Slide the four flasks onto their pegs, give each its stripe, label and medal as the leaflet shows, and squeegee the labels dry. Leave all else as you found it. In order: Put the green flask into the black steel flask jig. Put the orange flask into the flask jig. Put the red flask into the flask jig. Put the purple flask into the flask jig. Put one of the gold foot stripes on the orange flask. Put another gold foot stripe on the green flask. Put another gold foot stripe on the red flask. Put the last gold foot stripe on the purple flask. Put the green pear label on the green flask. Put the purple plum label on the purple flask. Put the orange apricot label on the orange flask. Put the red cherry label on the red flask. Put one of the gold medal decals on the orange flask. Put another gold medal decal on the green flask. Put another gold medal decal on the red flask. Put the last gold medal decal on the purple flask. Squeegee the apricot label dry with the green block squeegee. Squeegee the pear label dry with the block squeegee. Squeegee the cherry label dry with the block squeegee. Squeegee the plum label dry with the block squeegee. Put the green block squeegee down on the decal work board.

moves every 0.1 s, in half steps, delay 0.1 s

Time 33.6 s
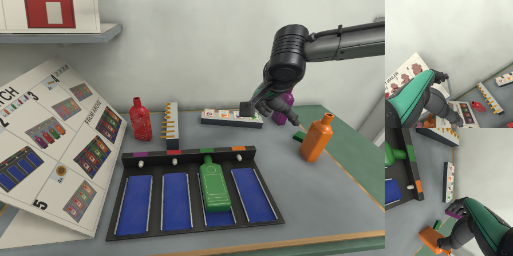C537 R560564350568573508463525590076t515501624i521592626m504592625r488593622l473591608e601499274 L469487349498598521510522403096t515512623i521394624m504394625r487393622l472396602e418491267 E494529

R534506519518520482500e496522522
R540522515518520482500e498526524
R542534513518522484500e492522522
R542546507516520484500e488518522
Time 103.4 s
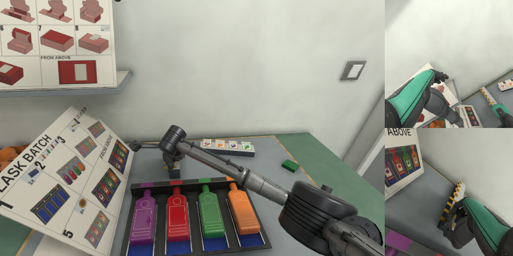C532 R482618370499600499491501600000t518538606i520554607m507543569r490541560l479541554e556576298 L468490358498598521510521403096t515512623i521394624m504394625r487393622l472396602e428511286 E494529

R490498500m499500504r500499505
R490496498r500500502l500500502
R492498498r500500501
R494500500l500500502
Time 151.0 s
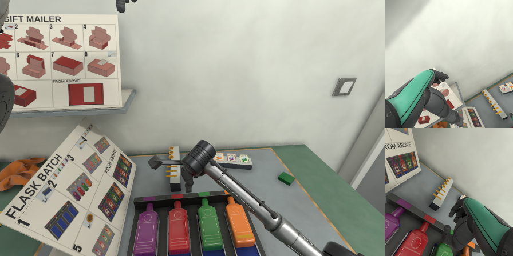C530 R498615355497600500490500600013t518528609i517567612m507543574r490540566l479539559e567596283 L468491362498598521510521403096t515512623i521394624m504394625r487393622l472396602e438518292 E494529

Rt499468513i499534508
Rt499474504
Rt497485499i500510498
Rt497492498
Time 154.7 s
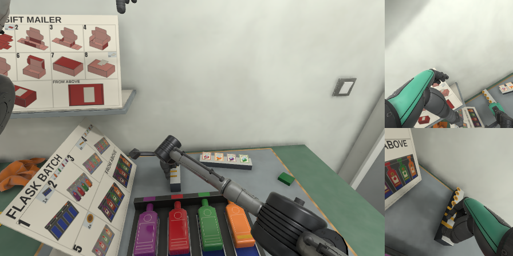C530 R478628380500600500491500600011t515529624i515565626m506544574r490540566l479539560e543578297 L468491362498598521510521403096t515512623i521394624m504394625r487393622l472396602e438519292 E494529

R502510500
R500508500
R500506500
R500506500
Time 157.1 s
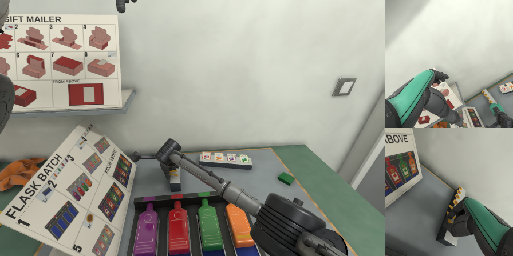C530 R478630380500600500491500600000t516541624i517554625m506544572r490541564l479539558e543578296 L468491362498598521510521403096t515512623i521394624m504394625r487393622l472396602e438518292 E494529

R498500502i500498499m500500499
Rr500500499
Re500492504
hold
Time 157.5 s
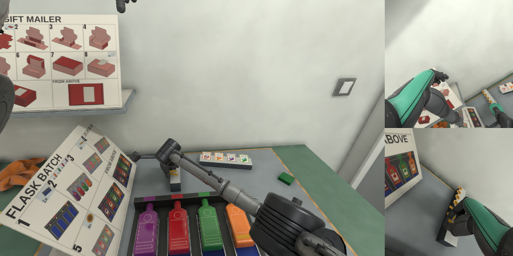C530 R478631380500600500491500600000t516542624i517554625m506544571r490541563l479540557e542578296 L468491362498598521510521403096t515512623i521394624m504394625r487393622l472396602e438518292 E494529

hold
hold
hold
hold
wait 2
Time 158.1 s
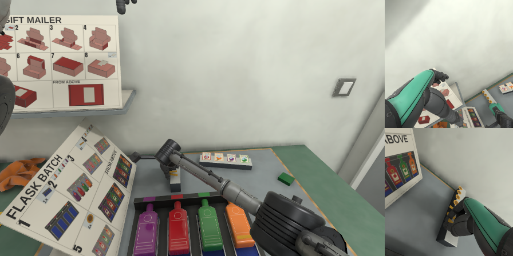C530 R478631381500600500491500600000t516542624i517554625m506544571r490541563l479540557e542578297 L468492362498598521510521403096t515512623i521394624m504394625r487393622l472396602e438519292 E494529

hold
R500498498
hold
hold
hold
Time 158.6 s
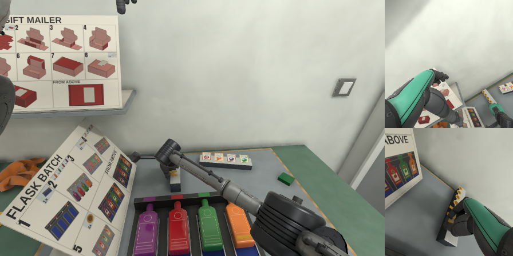C530 R478631380500600500491500600000t516542624i517554625m506544571r490541563l479540557e542578297 L468491362498598521510521403096t515512623i521394624m504394625r487393622l472396602e438519292 E494529

Rt500501500i500499500
Rt499496500i499502500m500500501r500499501l500499501
Rt499492500i499506500m500500502r500500502l500499502
Rt500491500i499507500l500499503
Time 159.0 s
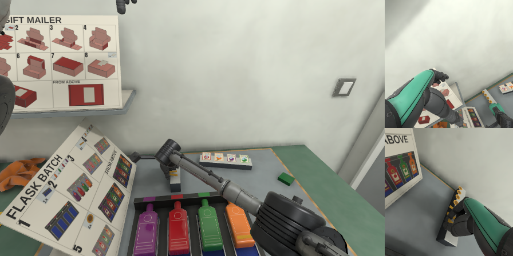C530 R478631380500600500491500600000t515540624i516555625m506544571r490541563l479539557e542578297 L468491362498598521510521403096t515512623i521394624m504394625r487393622l472396602e438519292 E494529

Rt500493500m500500502r500500502l500500502
Rm500500502
hold
Rr500500501
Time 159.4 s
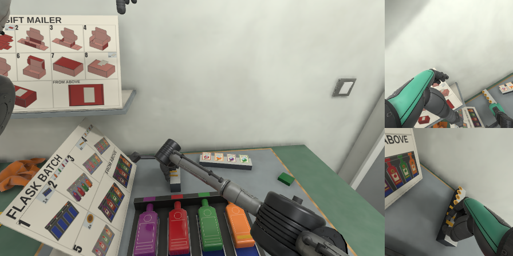C530 R478631380500600500491500600005t515532624i515561625m507544574r490541565l478539560e542578297 L468491362498598521510521403096t515512623i521394624m504394625r487393622l472396602e438519292 E494529

hold
hold
R500494502
R500488502i500502501
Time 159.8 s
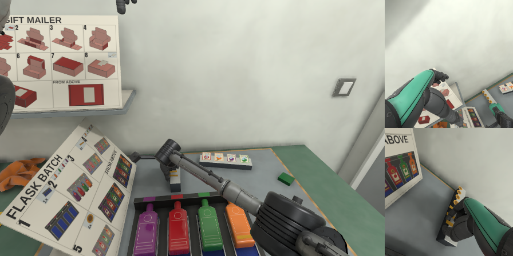C530 R478631380500600500491500600006t515532624i515561625m507544574r490541566l478539560e542578297 L468491362498598521510521403096t515512623i521394624m504394625r487393622l472396602e438519292 E494529

R502482502500500504500i500501500
R506482500498500508500
R506484500498500510500
R504486500498500512500
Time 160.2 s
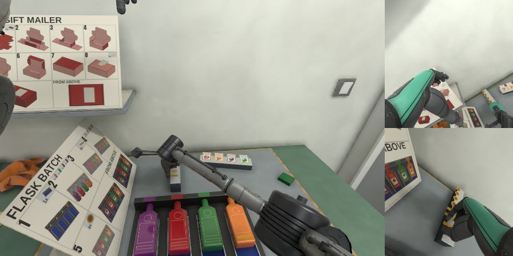C530 R478627381496600500491500600006t515532624i516562625m506544574r490541566l478539560e544578297 L468491362498598521510521403096t515512623i521394624m504394625r487393622l472396602e438519292 E494529

R506488502498500512500
R506490502500500510500
R504490502500502508500
R502494500500500506500
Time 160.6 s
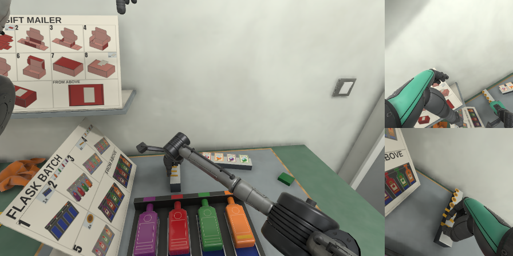C530 R479625381488599499491500600006t515532624i516562625m506544574r490541566l478539560e548579297 L468491362498598521510521403096t515512623i521394624m504394625r487393622l472396602e438519292 E494529

R500496498
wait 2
R500500500
hold
Rt500495501i499507502
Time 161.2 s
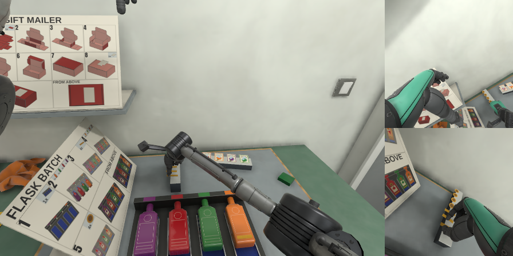C530 R479624381486599499491500600006t515532624i516562625m506544574r490541566l478539560e549580297 L468491362498598521510521403096t515512623i521394624m504394625r487393622l472396602e438519292 E494529

Rt499482503i498521503
Rt500470502i499534501
Rt500463498i500535497
Rt500472496i501523496
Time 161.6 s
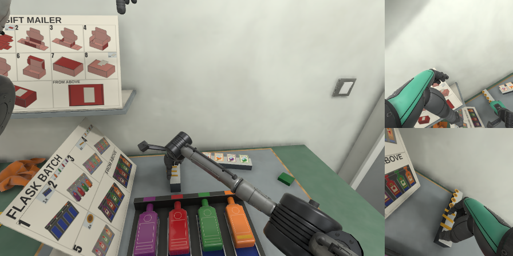C530 R479624381486599499491500600042t515510627i514589628m506544574r490541566l478539560e549580297 L468491362498598521510521403096t515512623i521394624m504394625r487393622l472396602e438519292 E494529

Rt500484496i501511497
hold
hold
R500502500t500507501i500497501
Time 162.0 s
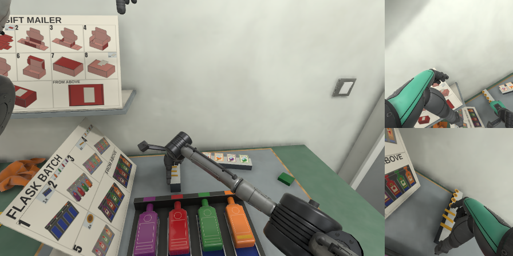C530 R479624381486599499491500600072t515488623i515606624m506544574r490541566l478539560e549580297 L468491362498598521510521403096t515512623i521394624m504394625r487393622l472396602e438519292 E494529

R500504500t500513502i500492502
R498506500t500515500i500489501
R498506498t500513494i500488500
R498506498t500512488i500489494
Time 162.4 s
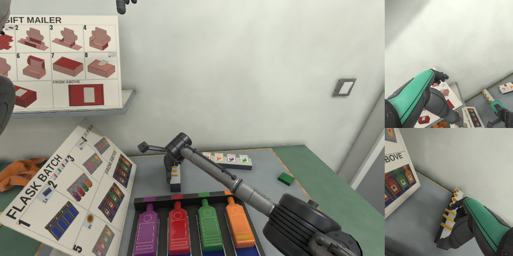C530 R479625381486599499491500600053t515502624i515595625m506544574r490541566l478539560e549580297 L468491362498598521510521403096t515512623i521394624m504394625r487393622l472396602e438519292 E494529

R498508498t501511484i500487486
R498510498t501510488i501488484
R500510500t501512493i501490488
R500508500t501510497i501490495
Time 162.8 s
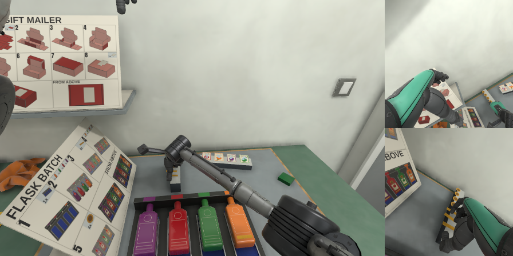C530 R478627381486599499491500600030t516516608i516578610m506544574r490541566l478539560e548580296 L468491362498598521510521403096t515512623i521394624m504394625r487393622l472396602e438519292 E494529

R500508500t501511499i501490499
R500510500t501508500i501488500
R500510500t501505500i501495500
R500508500t501503500i501495500
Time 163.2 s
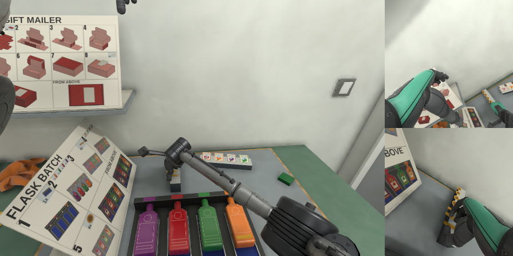C530 R478629381486599499491500600011t517529607i517566608m506544574r490541566l478539560e548581296 L468491362498598521510521403096t515512623i521394624m504394625r487393622l472396602e438519292 E494529

R500506500t500501500i500499500
R500504498t500498499i501494498m500500499r500500499l501500499
R500504498t500498500i500498500m500499500r500499500l501500500
R500502500t500502500i500499500
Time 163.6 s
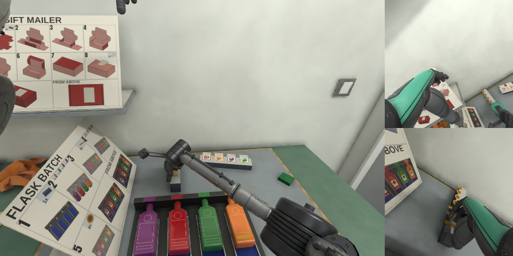C530 R478631381486599499491500600008t517529606i518561607m507544574r490541566l479539559e547581296 L468491362498598521510521403096t515512623i521394624m504394625r487393622l472396602e438519292 E494529

R500502500t500506498i500496498m500500499r500500499l500500499
Rt500502500i500500501m500501500r500501500l499500500
R500500500t500501500i500498500l499500500
Ri500502501m500500501r500500501l500500501
Ri500501500
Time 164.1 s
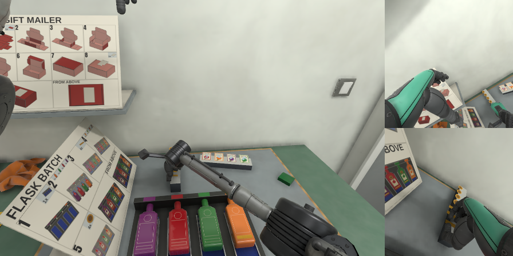C530 R478631381486599499491500600005t518532606i518560608m507544574r490541566l478539559e547581296 L468491362498598521510521403096t515512623i521394624m504394625r487393622l472396602e438519292 E494529

hold
R500500500
R502500502
R504502502
R504504502500502502500
R502506500
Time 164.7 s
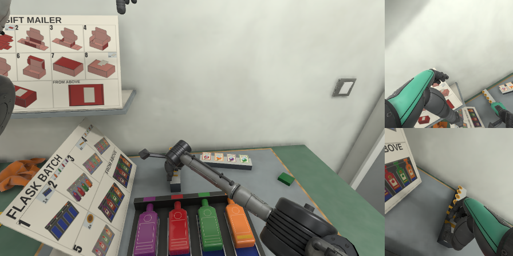C530 R479632381486599499491500600005t517533606i518561608m507544574r490540566l479539560e547581296 L468491362498598521510521403096t515512623i521394624m504394625r487393622l472396602e438519292 E494529

R500506500
R500504500
R500504500
hold
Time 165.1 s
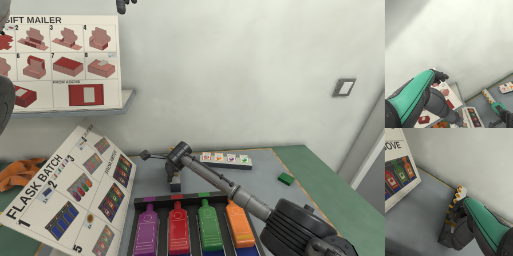C530 R479633381485599499492500600005t517533606i518561608m507544574r490540566l479539560e547581295 L468491362498598521510521403096t515512623i521394624m504394625r487393622l472396602e438519292 E494529

R500502498
hold
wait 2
Rt500505500i500495500
R500498498
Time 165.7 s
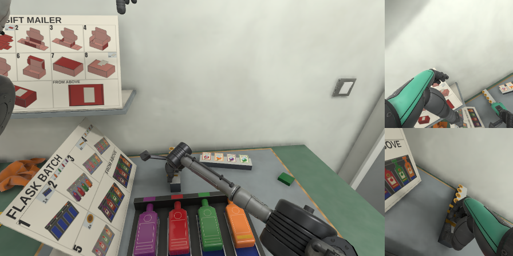C530 R479633381485599499492500600005t517533606i518561608m507544574r490540566l479539560e547582295 L468491362498598521510521403096t515512623i521394624m504394625r487393622l472396602e438519292 E494529

Ri501495500
Rt500498500i501495500
Rt500496500i501495500
Rt500498500i500499500
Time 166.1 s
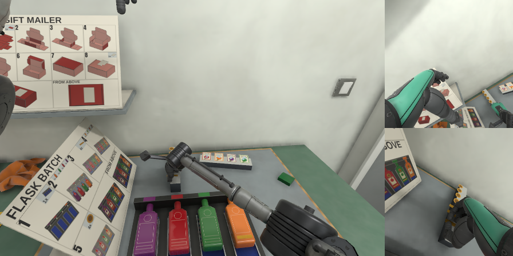C530 R479633381485599499492500600000t517536606i519555608m507544574r490540566l479539560e547582295 L468491362498598521510521403096t515512623i521394624m504394625r487393622l472396602e438519292 E494529

R500498500t500501500m500500499r500500499l500500499
Ri499501500
Rr500500498
Ri500499500m500500499l500500499
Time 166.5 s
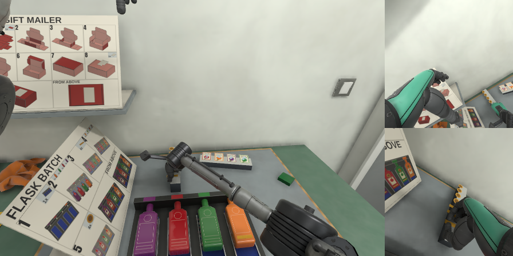C530 R479633381485599499492500600000t517535606i519554608m507544574r490540566l478539559e547582295 L468491362498598521510521403096t515512623i521394624m504394625r487393622l472396602e438519292 E494529

hold
Rt500501500
hold
hold
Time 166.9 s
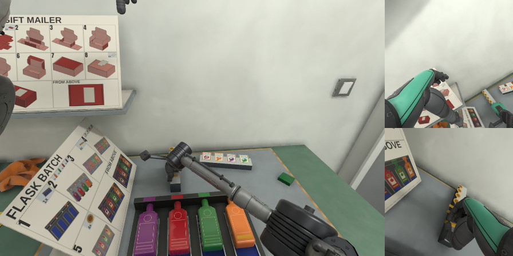C530 R479633381485599499492500600000t518536606i519553608m507544573r490540564l478539558e547582295 L468491362498598521510521403096t515512623i521394624m504394625r487393622l472396602e438519292 E494529

R500498498i500499499
R500496498
R500494500
R500492500
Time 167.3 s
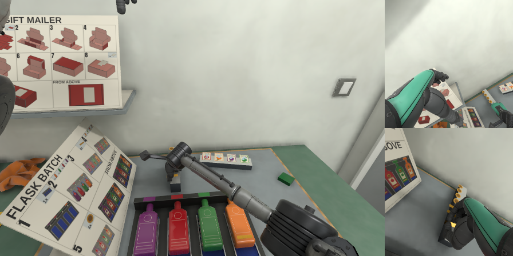C530 R479633381485599499492500600000t518536607i519553607m507544573r490540564l478539558e548582295 L468491362498598521510521403096t515512623i521394624m504394625r487393622l472396602e438519292 E494529

R500500498
hold
hold
R500500500
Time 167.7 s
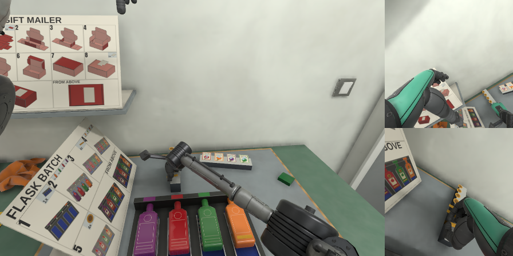C530 R479633381485599499492500600000t518536607i519552607m507544573r490540564l478539558e548582295 L468491362498598521510521403096t515512623i521394624m504394625r487393622l472396602e438519292 E494529

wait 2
Ri500502501
Rt500498500i499506501m499500501r500500501l501500501
Ri499507501m499500502r500500502
Rt500498500i499506500
Rm500500501
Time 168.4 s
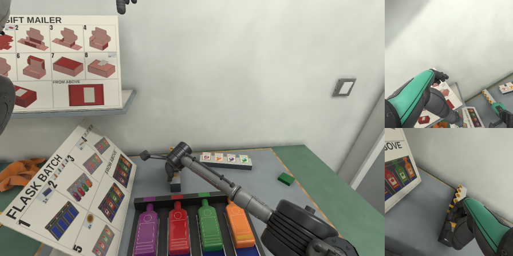C530 R479633381485599499492500600000t518535606i518557608m506544574r490540565l479539559e548582295 L468491362498598521510521403096t515512623i521394624m504394625r487393622l472396602e438519292 E494529

hold
hold
R500484500
R500466500
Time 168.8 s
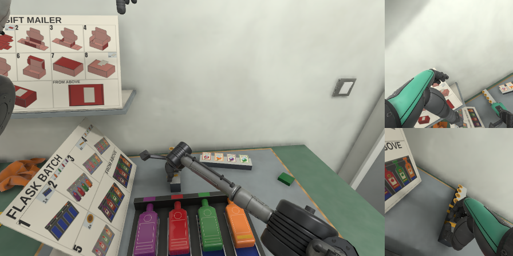C530 R479632381485599499492500600003t518534606i518560608m506544574r490540566l479539559e548582295 L468491362498598521510521403096t515512623i521394624m504394625r487393622l472396602e438519292 E494529

R502452500
R510444498
R528440495500500498500
R550442489
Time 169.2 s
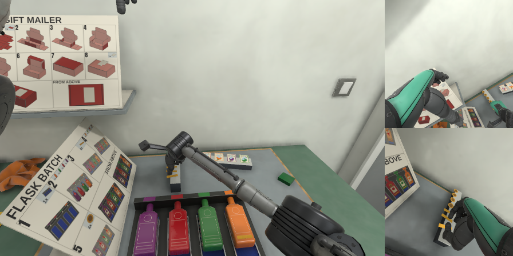C530 R480622381485599500492499600003t518534606i518560608m506544574r490540566l479539559e550580296 L468491362498598521510521403096t515512623i521394624m504394625r487393622l472396602e438519292 E494529

R566448485500500496500
R576452485
R580454485498498496500e570494497
R580456485498498496500
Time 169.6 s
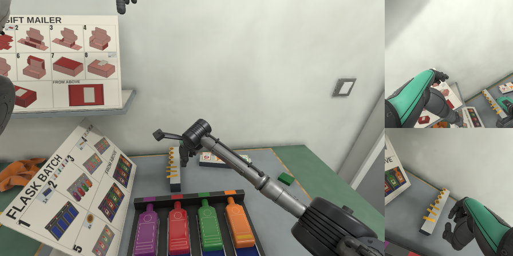C530 R495610378488599500492499600003t518534606i518560608m506544574r490540566l479539559e562581296 L468491362498598521510521403096t515512623i521394624m504394625r487393622l472396602e438519292 E494529

R580456485498500496500
R580456485498500496500
R580454485498500496500
R578454483498500496500
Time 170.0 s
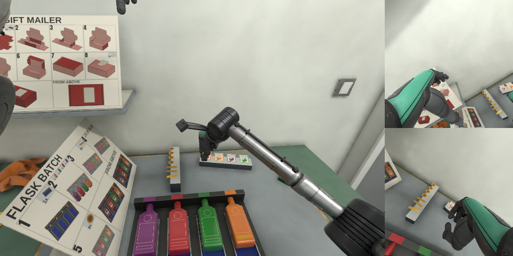C530 R513601374490600500492499600003t518534606i518560608m506544574r490540566l479539559e577580294 L468492362498598521510521403096t515512623i521394624m504394625r487393622l472396602e438519292 E494529

R574456483498498496500
R572458483500498496500
R572458483500500496500
R574456485498500496500
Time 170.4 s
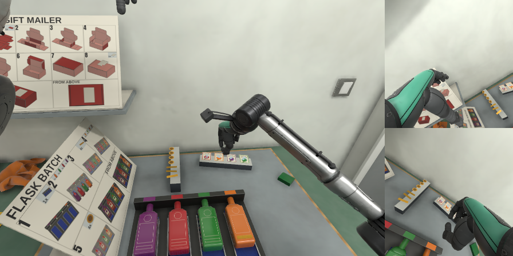C530 R529591370493600500491499600003t518534606i518560608m506544574r490540566l479539559e588577291 L468492362498598521510521403096t515512623i521394624m504394625r487393622l472396602e438519292 E494529

R576454485498500496500e548472485
R578454487498500496500
R578454487500500496500
R574456487500500496500
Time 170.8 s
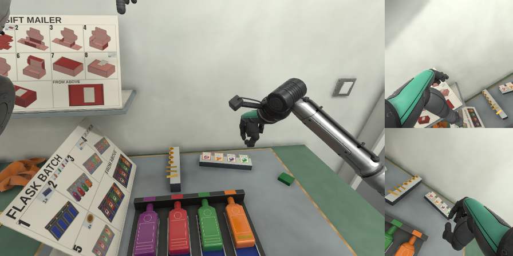C530 R546581367496600500491500600003t518534606i518560608m506544574r490540566l479539559e599572286 L468491362498598521510521403096t515512623i521394624m504394625r487393622l472396602e438519292 E494529

R568460485500500496500
R560464485498500496500
R552468489
R546472491500500498500
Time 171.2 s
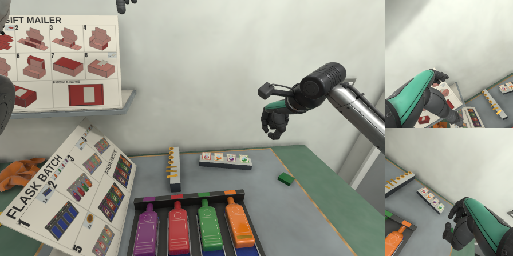C530 R560573364498600500491500600003t518534606i518560608m506544574r490540566l479539559e607567282 L468491362498598521510521403096t515512623i521394624m504394625r487393622l472396602e438519292 E494529

R538480493
R530484495500500498500
R516492498
hold
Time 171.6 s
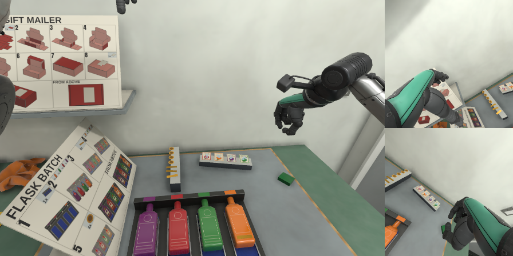C530 R568569363500600500491500600003t518534606i518560608m506544574r490540566l479539559e611565279 L468491362498598521510521403096t515512623i521394624m504394625r487393622l472396602e437519292 E494529

R500500500
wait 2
R500506498e500506500 L500506500e502508502
R500518498e500520502 L500518500e506524504
R500532500e498538504 L500532502e508538508
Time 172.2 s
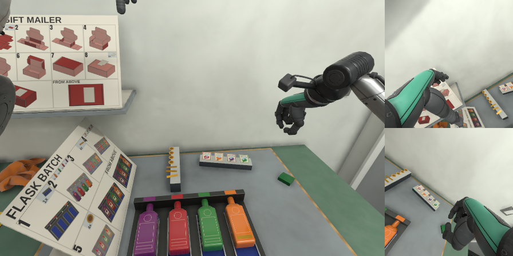C530 R568569362500600500491500600003t518534606i518560608m506544574r490540566l479539559e611564278 L468492362498598521510522403096t515512623i521394624m504394625r487393622l472396602e438519293 E494529

R500542502e496548506 L500542504e508548510
R500550502e498550504 L500550502e506554512
R498552500e500552504 L500554502498500500500e504558512
R500548500498500500500e500552506 L500548500e504552512
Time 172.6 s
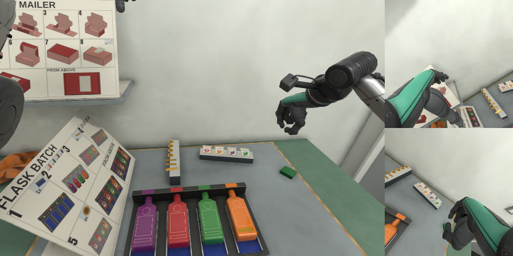C531 R568570361500600500491500600003t518534606i518560608m506544574r490540566l479539559e611566276 L468493361498598521510521403096t515512623i521394624m504394625r487393622l472396602e439521293 E494529

R500544500e498550506 L500544500e504550512
R500540500e500546504 L500540500e502546510
R500536498e502542506 L500536500e502540510
R500540498e502546506 L500540500e500544510
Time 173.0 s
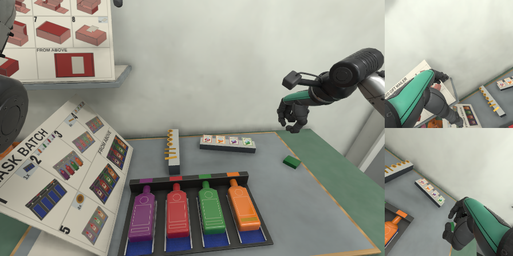C532 R568570358500600499491501600003t518534606i518560608m506544574r490540566l479539559e612566274 L468493358498598521510521403096t515512623i521394624m504394625r487393622l472396602e440522292 E494529

R500542500e502548506 L500542500e494544510
R500542502e502548506 L500540500e486538508
R500540500e502548506 L500540498e478536508
R500540498e502548506 L498542498e476534506
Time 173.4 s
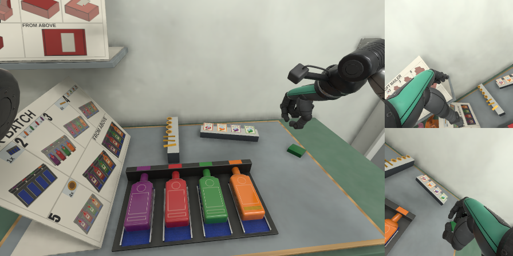C534 R569569354500600499491501600003t518534606i518560608m506544574r490540566l479539559e612566272 L469491354498598521510521403096t515512623i521394624m504394625r487393622l472396602e439521291 E494529

R500540498e502546508 L498538498e478532506
R500538500e502546508 L500538498e478530506
R500536500e502546508 L500536498e478530506
R500528498e502544510 L500528496e484524506
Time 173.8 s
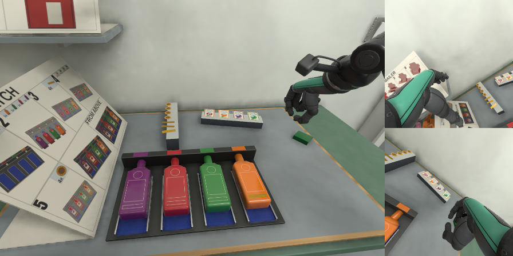C537 R569567349500600499492501600003t518534606i518560608m506544574r490540566l479539559e614565269 L469490349498598521510521403096t515512623i521394624m504394625r487393622l472396602e434518288 E494529

R500516498502500500500e500536512 L500516494e490516504
R500504498 L500504494502500500500
L500496496
hold
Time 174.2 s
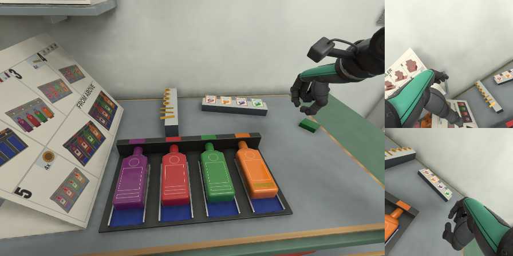C539 R570562345500600500492500600003t518534606i518560608m506544574r490540566l479539559e614564266 L470485345498598521510521403096t515512623i521394624m504394625r487393622l472396602e432513284 E494529

hold
hold
hold
B500495500
